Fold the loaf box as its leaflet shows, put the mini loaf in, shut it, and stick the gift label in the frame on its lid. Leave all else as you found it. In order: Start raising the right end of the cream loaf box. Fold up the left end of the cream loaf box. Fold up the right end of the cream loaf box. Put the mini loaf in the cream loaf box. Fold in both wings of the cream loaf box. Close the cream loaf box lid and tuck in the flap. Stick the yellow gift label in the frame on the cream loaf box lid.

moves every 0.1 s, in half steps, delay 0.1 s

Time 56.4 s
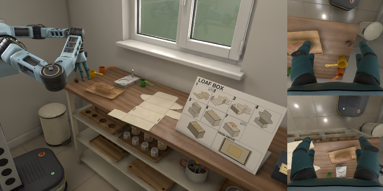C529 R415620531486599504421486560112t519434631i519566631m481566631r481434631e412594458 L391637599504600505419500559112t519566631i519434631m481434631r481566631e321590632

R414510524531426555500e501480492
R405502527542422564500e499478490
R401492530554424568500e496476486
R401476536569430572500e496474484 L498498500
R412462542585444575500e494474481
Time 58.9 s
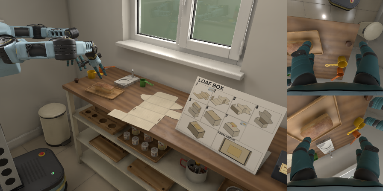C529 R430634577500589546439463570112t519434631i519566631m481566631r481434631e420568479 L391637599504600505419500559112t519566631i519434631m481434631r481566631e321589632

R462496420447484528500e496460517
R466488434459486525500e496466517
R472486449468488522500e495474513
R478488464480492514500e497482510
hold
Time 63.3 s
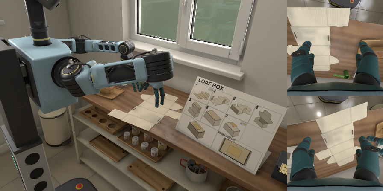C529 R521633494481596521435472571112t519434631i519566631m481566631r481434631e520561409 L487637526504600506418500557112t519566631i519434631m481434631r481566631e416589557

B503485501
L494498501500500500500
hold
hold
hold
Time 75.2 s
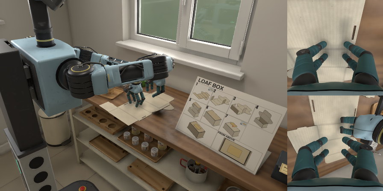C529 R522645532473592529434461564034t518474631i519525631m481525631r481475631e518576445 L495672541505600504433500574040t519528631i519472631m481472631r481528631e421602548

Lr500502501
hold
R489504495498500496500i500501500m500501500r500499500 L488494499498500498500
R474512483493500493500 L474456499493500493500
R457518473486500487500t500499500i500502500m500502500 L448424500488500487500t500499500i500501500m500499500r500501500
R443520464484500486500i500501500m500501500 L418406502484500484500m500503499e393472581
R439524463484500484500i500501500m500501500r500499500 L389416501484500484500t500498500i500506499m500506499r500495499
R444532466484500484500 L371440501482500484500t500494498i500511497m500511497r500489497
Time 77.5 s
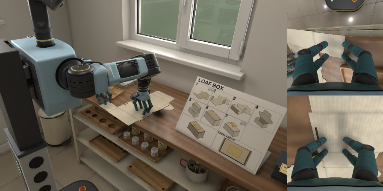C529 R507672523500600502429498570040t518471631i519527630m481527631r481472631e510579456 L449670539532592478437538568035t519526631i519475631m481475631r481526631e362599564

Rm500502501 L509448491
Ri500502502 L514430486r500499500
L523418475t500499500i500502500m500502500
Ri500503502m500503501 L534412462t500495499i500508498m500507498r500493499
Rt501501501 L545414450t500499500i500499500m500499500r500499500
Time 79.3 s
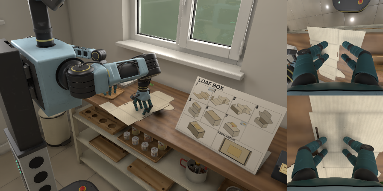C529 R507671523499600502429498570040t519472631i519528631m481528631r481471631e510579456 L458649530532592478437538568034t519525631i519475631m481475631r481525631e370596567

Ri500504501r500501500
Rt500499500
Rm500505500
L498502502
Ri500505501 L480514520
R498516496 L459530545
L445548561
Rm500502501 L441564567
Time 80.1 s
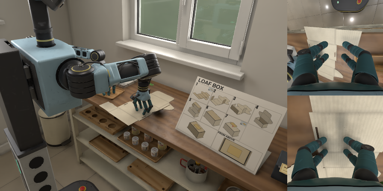C529 R507671523499600502429498570040t519472631i519528631m481530631r481471631e510579456 L452653536532592478438538568034t519525631i519475631m481475631r481525631e364595566

Rm500501501 L456584552e463500492
L474598535
Rm500500501 L490590515
Rt500499501 L498570502
L502542496
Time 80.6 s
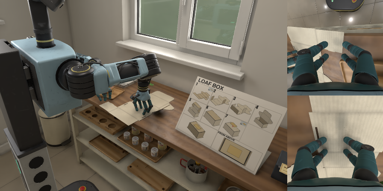C529 R507671523500600502429498570040t519472631i519528631m481530631r481471631e511580456 L447668542532592478438538568034t519525631i519475631m481475631r481525631e360597565

Rm500499501 L502522496
Rr500501500
hold
Rt500499500m500499500
Lt500502501
Rm500498500 Lr500502501
L505502493
L509504487
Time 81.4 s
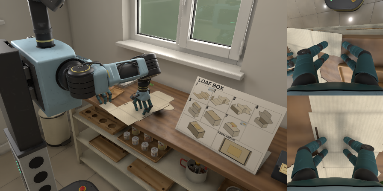C529 R507671523499600503429498570041t519471631i519528631m481530631r481472631e510580456 L447671541532592478437537568033t519524631i519475631m481475631r481524631e361598565

Rm500498500 L512504480t500503501r500502501
Ri500506502r500499500 L513504476
Rm500497500 L512504480
hold
Rt500500501 L507496489
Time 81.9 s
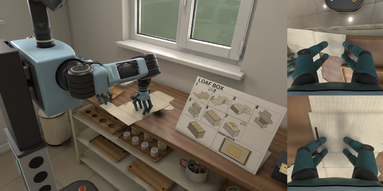C529 R507671523499600502429498570041t519471631i519528631m481529631r481471631e511580456 L449670539531593479437537569036t518527631i519475631m481475631r481527632e363599565

Rr500501500 L505484489
L507464489t500499500
L511444487
Ri500507501 L518424482t500496499r500496499
L529412472
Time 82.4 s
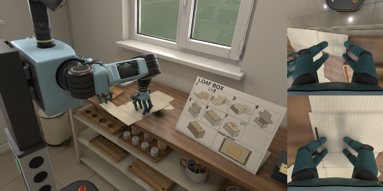C529 R507671523499600502429498570040t519471631i519528631m481529631r481472631e510580456 L450665538532592479437537568038t518530632i519475631m481475631r481529632e362598565

L542410461t500494499r500494499
Rt500501500m500497500 L549418452r500494499
L541440459t500494499r500494499
L529468470t500494499r500494499
hold
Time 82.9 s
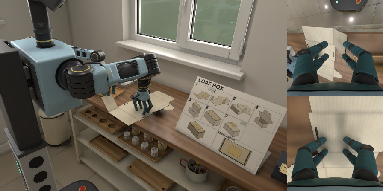C529 R507671523499600502429498570040t519471631i519528631m481529631r481472631e510580456 L456650532531593479437537568034t519525631i519475631m481475631r481525631e369596567

Ri500507501 L507496493r500497499
hold
Lr500500499
L500502500t500505500i500496500m500496500r500506500
L486516516t500506500i500495500m500495500r500507501
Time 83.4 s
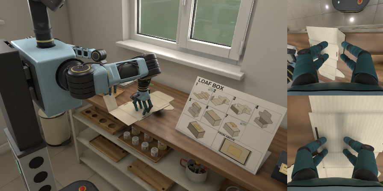C529 R507671523499600502429498570041t519472631i519528631m481529631r481472631e511580456 L457649531532592478437537568032t519523630i519475631m481475631r481522630e370596567

Rm500496500 L468532536t500507500r500507501
L453546548t500509500i500493500m500493500r500508501
Rr500499500 L448554552t500506500
L458566539r500505500
L477576523e485508494
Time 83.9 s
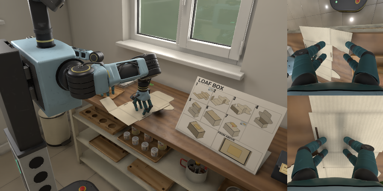C529 R507671523499600502429498570041t519472631i519528631m481529631r481472631e511580456 L451656538532592478437538568051t519534631i519467631m481467631r481532631e361596565

L503568494
Rm500495499 L529548470502500500500t500495500i500505500m500505500r500495500
L534510462514500498500r500495500
L528474464530498495500t500491500i500509500m500509500r500495500
Rm500497500 L520450467543498491500t500496500i500505500m500505500r500495500
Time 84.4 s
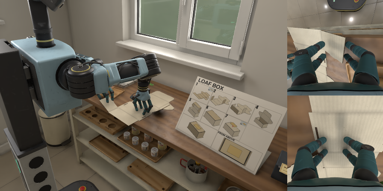C529 R507672523499600502429498570041t519472631i519529631m481525630r481472631e510580456 L453665535532593483438535570042t519529631i519471631m481471631r481530631e365599565

Rm500501501 L518440468551496488500t500492500i500509500m500508500r500491500
Rm500503501 L524442465553494486500t500496499i500508498m500508498r500491498
Rm500504501 L530448464553492486500t500486495i500523492m500523492r500477492
Ri500506502m500505501 L532458462551490486500t500479491i500532484m500532484r500467484
L532466460551488486500t500478490i500533481m500533481r500466481
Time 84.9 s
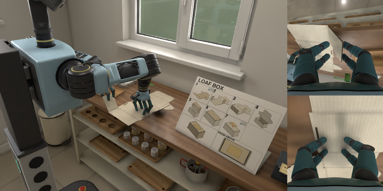C529 R507671523499600502429498570041t518472631i519529631m481525631r481472631e510580456 L456656530539591512437516576014t519517628i519487627m481486627r481516628e375600566

Rm500506501 L530474460551488486500t500487494i500521488m500520489r500477487
Rt500499501 L528476461548488484500t500490495i500523485m500518488r500473482
Rm500507501 L519478470539490487500i500522486m500517489
L510486479t500481491i500528481m500521486r500471480
Ri500505502 L503490490m500521487
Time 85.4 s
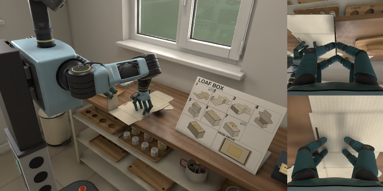C529 R507671523499600502428498570041t518472631i519529631m481528631r481472631e511580456 L462652524544579542432499573000t519509625i519495625m481500621r481506625e391606562

Lt500480490
Rt500499500 Lt500479488i500530477m500522485r500470477
Ri500505501 Lt500478487i500531476m500523484r500469476
Lr500468476
Rt501499500
L500496500
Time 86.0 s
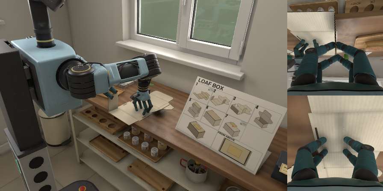C529 R507671523499600502428498570041t518472631i519529631m481529631r481472631e511580456 L462651523545578545432498573000t519507627i519495627m481501623r481506628e392607561

L511492507493498507500
Ri500505502 L522488518487496512500
L533482526482496518500
Rm500503501 L538480534478496521500
L548486545475496523500e517474506
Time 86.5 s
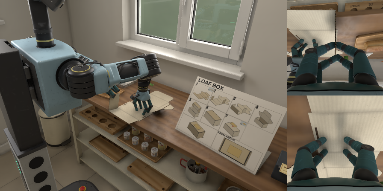C529 R507671523499600502429497570041t519472631i519529631m481530631r481471631e511580456 L467650527536585538430498572000t519507627i519495627m481501623r481506628e394605562

Rr500500501 L559492556473498525500e523474503
Ri500504501m500501500 L566502563469498528500e530480498
Rt500499501 L568512568469500528500e537486492
Rm500500499 L564524567469500526500e543494487
Rt499499501m500499500 L558534564471500526500e546498482
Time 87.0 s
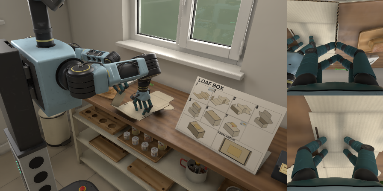C529 R507671523499600502429498570041t519472631i519529631m481530631r481472631e510580456 L478651539518596519430499572000t519507627i519495627m481501623r481506628e400601561

Ri500503501 L551540554474500521500e548502478
Rm500498500 L542542545478500519500e548504476
L532538534484500514500
Ri500502501r500500499 L525534525487500512500
Rm500498500 L516524514
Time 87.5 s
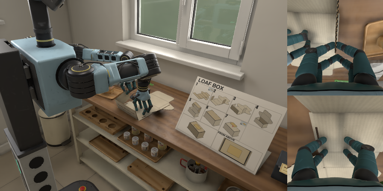C529 R507671523499600502429498571041t519472631i519529631m481530631r481472631e510580456 L485658547506600505430500572000t519507627i519495627m481501623r481506628e409601557

Rm500498500
L504506504500498500500
Ri500501501r500500501 L502504500
Rm500497500
hold
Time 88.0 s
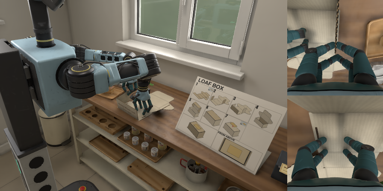C529 R507671523499600502429498571041t519472631i519529631m481529631r481472631e510580456 L486659547505600504430501571000t519507627i519495627m481501623r481506628e410602556

L502502500
L507506505502504500500
Ri500501501 L511512511502506500500
L514516513
L514516513502504498500
Ri500500501 L511516511
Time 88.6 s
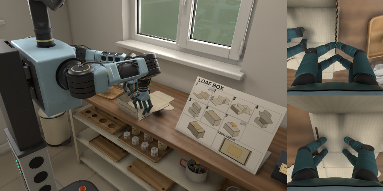C529 R507671523499600502429498571041t519472631i519529631m481528631r481472631e510580456 L488661549505600504432500573000t519507627i519495627m481501623r481506628e412602555

Rt499498500 L511514511
Rr500500499 L509516509t499479487i501532475m500523482r500468474
L509516509
hold
Rt500499500m500500499 L505510507
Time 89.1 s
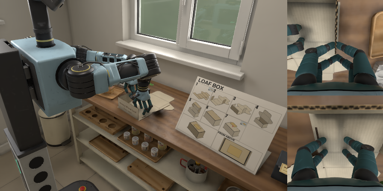C529 R507671523499600503429498571041t518471631i519529631m481527631r481472630e510580456 L489663550505600504432501574000t519507626i519495627m481501623r481506628e413603554

hold
Rm500501500r500500501
hold
Ri500499501
R500512496i500499500m500501500 L503514506t499483490i501527481m500519486r500473480
R500484496t501499501 Lt500493497i500511494m500508496r500489494
R500448498t501498501i500500501m500502500r500498500 Lt500501500i500499500m500499500r500501500
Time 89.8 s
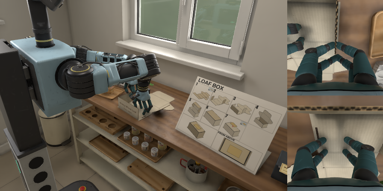C529 R507671522499600502429498570042t518471631i519529631m481528631r481472631e510580456 L489663551505600504432501574000t519507627i519494627m481501623r481507628e413603554

R504410500504500504500 L502512504502500500500t500503500i500497500m500497500r500503500
R510384499511500511500t500498500i500502500m500503500r500497500e529436454 L500504500t500501500i500501500m500499500r500499499
R539392491516500516500i500502499 L494470497t500501500i500499500m500498500r500500499
R573414483520500520500t500498499i500504499m500503500r500497500 L491438493504500498500t500505501i500495501m500494502r500505500
R605446482523500522500 L491418477t500510503i500489502m500487505r500508502
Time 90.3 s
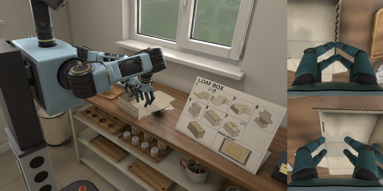C529 R512654522493599509430489570046t519468631i519531631m481531631r481469631e516570447 L489662551505600504432500574003t519510627i519491628m481498624r481510628e412602555

R625474481523500523500t500497500i500503500m500503500r500497500 L493420455504502498500t500511503i500489502m500485505r500509502
R631488483523502523500i500502500 L491440427502502498500t500508503i500491502m500486505r500509502
R631492483523502522500 L491466406t500505502i500493502m500489504r500507502
R629494483520502520500 L490492398502500498500m500492502r500505501
R621502488518502516500 L492514398t500503501i500496501m500494502r500504501
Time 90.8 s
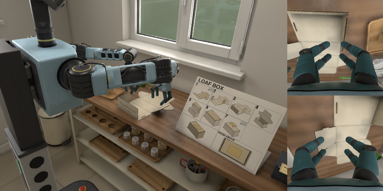C529 R539650519476594524434466567052t519466631i519534631m481534631r481466631e521578438 L488651536507599507433500574028t519522631i519478631m481479630r481522631e412600556

R583528502513502511500 L497546420502500498500m500496501r500503500e516522480
R535558522 L500574448t500503500i500497500m500496500r500503500
R485576544 L501598474502502498500
R454576558 L501606488m500498500
R453556550 L499596494
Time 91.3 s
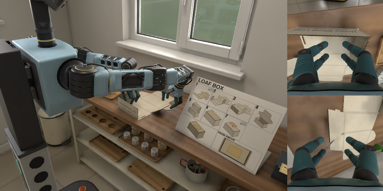C529 R544659524472592529436460566052t519466631i519534631m481534631r481466631e515589448 L488664528508599508433499574034t519525631i519475631m481475631r481525631e414606552

R466530532500500496500t500505500i500495500m500496500r500505500 L498578496
R474496521500500484500m500495500e506478501 L498550496
R474474515499502472500t500509500i500491500m500491500r500509500 L498526498
R472464515497502460500t500512500i500489500m500488500r500511500
R472470515497504456500t500507498i500490498m500491498r500510498 Lt499499500i500499501
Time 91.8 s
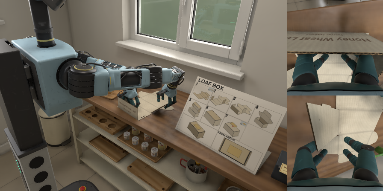C529 R539660529484595528432469566036t519474631i519526631m481526631r481474631e515585449 L489672527508599508433499575035t519526631i519476630m481474631r481525631e414609549

R474476517497504454500t500515495i500477492m500478493r500523492 L496518500
R478482517497506454500t500517492i500472487m500473488r500528487 Li500502500m500504499r500496499
R478486517497508454500t500521491i500469483m500469484r500531483 Lt500494500i500508499m500510498r500490498
R480492514499508454500t500518490i500475483m500475483r500525483e483460526 Lt500490498i500514496m500516495r500485495
R485494512500506466500t500517491i500479486m500475483r500524484 Lt500489498i500516496m500515496r500486496
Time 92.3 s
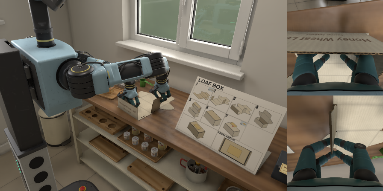C529 R534656533518595526429494570000t519490626i519503623m481506624r481496624e514574450 L488673528507599508433499575026t519524630i519482629m481485628r481515629e415609549

Rt500521489i500476484m500472481r500527481 Lt500491499i500510498m500506498r500494498
Rt500521490r500527482 Lt500502502i500490503m500487503r500513503
R500500498500502498500i500475483r500527481 Lt500504503i500486504m500485504r500515504
R500500498t499521488i500474481m500471479r500528479 Lt500505503
Rt499522488i500473480r500529479 Li500490502
